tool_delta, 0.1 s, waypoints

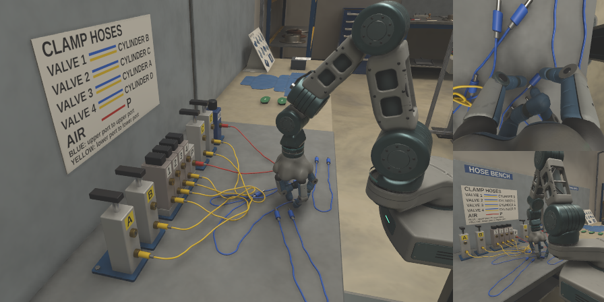R 193 585 805, 9 100 3, 37 0 -93, 16, tips 0 -18 157, 41 0 158, 0 18 158, 23 0 99. Base. Camera 606, 0 46 89, 100 1 0

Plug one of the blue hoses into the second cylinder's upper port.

R500501503500500500499t500501500i499500499m500500500r500500500 B500500500
